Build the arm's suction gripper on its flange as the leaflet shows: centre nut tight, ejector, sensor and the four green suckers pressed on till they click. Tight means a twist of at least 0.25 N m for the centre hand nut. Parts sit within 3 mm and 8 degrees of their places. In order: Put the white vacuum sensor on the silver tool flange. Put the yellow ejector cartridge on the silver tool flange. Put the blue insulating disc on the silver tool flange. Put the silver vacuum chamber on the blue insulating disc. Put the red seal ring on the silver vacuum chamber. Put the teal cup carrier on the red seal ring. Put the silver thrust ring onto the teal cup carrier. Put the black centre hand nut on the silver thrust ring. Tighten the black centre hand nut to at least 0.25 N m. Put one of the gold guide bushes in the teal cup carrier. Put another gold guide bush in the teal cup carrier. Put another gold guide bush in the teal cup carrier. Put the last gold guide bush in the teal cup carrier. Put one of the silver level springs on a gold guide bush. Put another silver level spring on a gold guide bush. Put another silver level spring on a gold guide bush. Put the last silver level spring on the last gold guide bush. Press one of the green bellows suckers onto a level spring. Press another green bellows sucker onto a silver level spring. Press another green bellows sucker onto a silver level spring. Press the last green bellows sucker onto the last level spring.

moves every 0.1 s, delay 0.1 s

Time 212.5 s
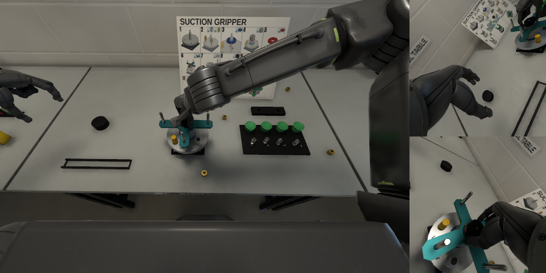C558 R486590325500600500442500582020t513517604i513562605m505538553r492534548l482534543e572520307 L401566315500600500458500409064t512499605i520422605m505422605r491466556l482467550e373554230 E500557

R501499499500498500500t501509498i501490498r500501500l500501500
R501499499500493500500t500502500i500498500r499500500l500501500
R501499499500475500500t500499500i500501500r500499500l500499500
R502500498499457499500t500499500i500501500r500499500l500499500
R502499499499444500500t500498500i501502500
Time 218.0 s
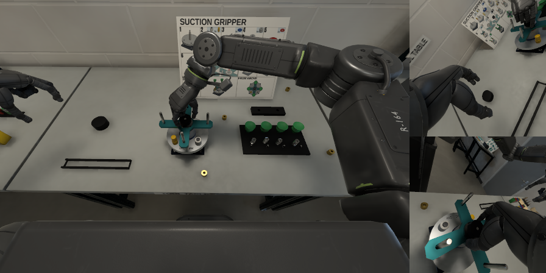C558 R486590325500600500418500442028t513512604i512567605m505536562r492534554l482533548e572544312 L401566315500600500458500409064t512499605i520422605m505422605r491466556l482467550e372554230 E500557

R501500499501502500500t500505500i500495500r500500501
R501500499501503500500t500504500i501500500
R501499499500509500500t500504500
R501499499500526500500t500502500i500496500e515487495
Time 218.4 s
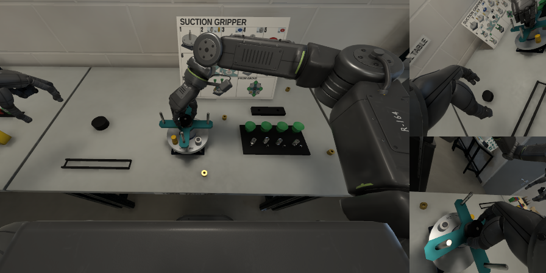C558 R486590325500600500417500444022t512516604i513564605m505536562r492534556l483533550e573544312 L401566315500600500458500409064t512499605i520422605m505422605r491466556l482467550e372554230 E500557

R501500499500544500500t501507499i501489499m500500499r500500498l500500499
R501500499501557501500t502513497i501483496m500500497l500500498e524460487
R501499498501562501500t503514497i502483496r500500497
R502498498501563502500t503515497i501483496m500500497l501500498
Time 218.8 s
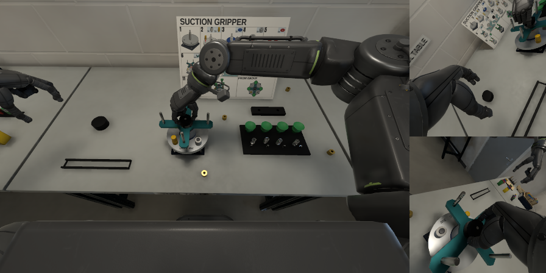C558 R486590325502600501401502489019t511518604i513562605m505537560r492534554l482533548e579533309 L401566315500600500458500409064t512499605i520422605m505422605r491466556l482467550e372554230 E500557

R502498498500562502500m500500497r500500498l501500498e495460491
R502498498500564503500t504515497r500500498
R501498499501565503500i501484496m500500497r500500498l500500498
R501498500502552503500
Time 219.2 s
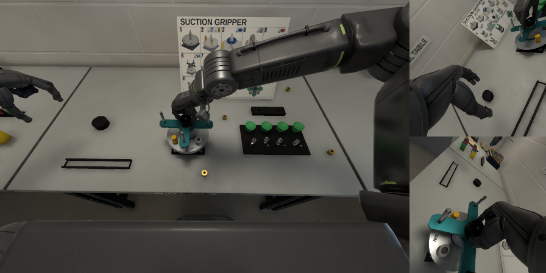C558 R486590324502600498416503555018t510519604i513562605m505537557r492534552l483533546e577523307 L401566315500600500458500409064t512499605i520422605m505422605r491466556l482467550e373554230 E500557

R501497500503532502500t507514497m500500498r500500498l500500498
hold
Rm500501498r500500498l500501499
R501500499499497500500
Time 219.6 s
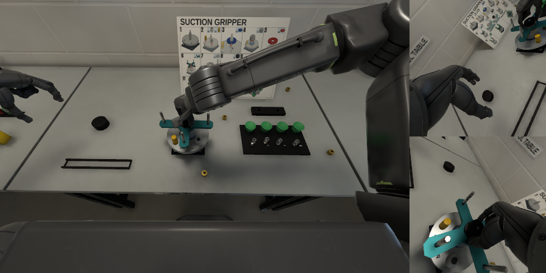C558 R486590324500600500441500581019t510518604i513562605m505537555r492534550l483533544e573522308 L401566315500600500458500409064t512499605i520422605m505422605r491466556l482467550e373554230 E500557

hold
Rt508515496r499501499l500501499
R501499498
hold
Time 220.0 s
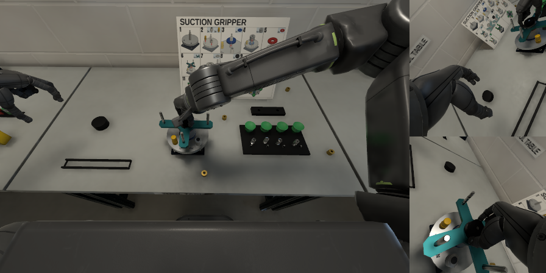C558 R486590324500600499438501579019t511518604i513562605m505538553r492534548l482534543e573523308 L401566315500600500458500409064t512499605i520422605m505422605r491466556l482467550e372554230 E500557

R501497498501499500500t504508499i500492499
R501494498502498500500t500500501i500499500r501499500l500499501
R501493498502488500500t500499500i500501500
R501494498501473500500t500499500i500501500
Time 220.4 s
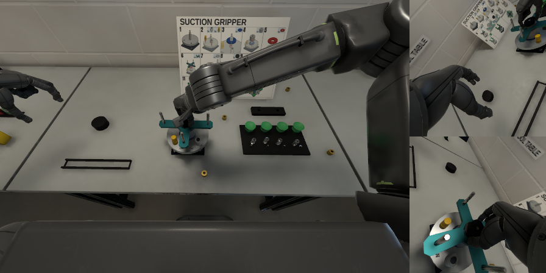C558 R486589324500600500435500576022t511517605i513564606m505538553r492534548l482533544e574522307 L401566315500600500458500409064t512499605i520422605m505422605r491466556l482467550e373554230 E500557

R502497498500459500500t500498500i500501500
R502499499500451501500t500497500i501502500
R501499500500447501500t501495500i501503500m500499503r500500502l500500501
R500498500500446502500i500503500m500499506r499501504
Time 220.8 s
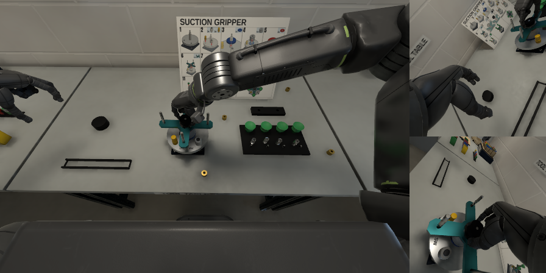C558 R486589324502600500407501536026t511514604i513567606m505537554r492534549l482533544e579525307 L401566315500600500458500409064t512499605i520422605m505422605r491466556l482467550e372554230 E500557

R500498500500455502500i500501500m500499506r499500504l500500503
R500498499499470503500t501499500m500500505
Ri500499500m500500504r500500502
Rr500500502l500500501
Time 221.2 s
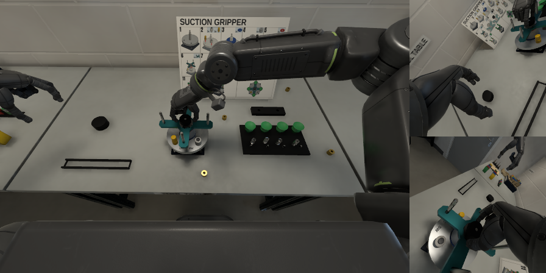C558 R486588324499600500400499498028t512512604i513568606m505536561r491534553l482533547e580533308 L401566315500600500458500409064t512499605i520422605m505422605r491466556l482467550e372554230 E500557

Rl500500501
Rr500500502l500500501
Rl501500501
Rt501503500i500498500l501500502
Rt501505500i500495500
Ri500495500
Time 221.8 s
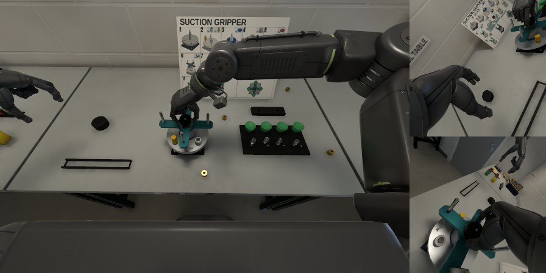C558 R486588324499600500400499496026t512513604i513567606m505536562r492534555l482533549e581534309 L401566315500600500458500409064t512499605i520422605m505422605r491466556l482467550e372554230 E500557

Rt500504500i500494500
Rt500504500i500494500
Rt500505499i500493498
Rt501514497i502484496m500500498r500500498l500500499
Rt502523493i503476492m500500497l500500498
R502500499500501500500t502526492i503474491r500500497
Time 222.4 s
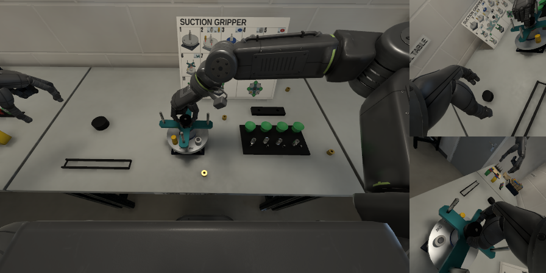C558 R486589324499600500400499496019t513517604i513561605m505536561r492534554l482533549e581534309 L401566315500600500458500409064t512499605i520422605m505422605r491466556l482467550e372554230 E500557

R502500499501506500500t502527492i504473491m500500497l501500498
R501499500501511500500t502528490i504471489m500500497r500500498l501500498e500486497
R501499500500514500500t503531489i504468487r500500498
R501499499500516500500t503533487i497467485m500500497r500500498l500500498
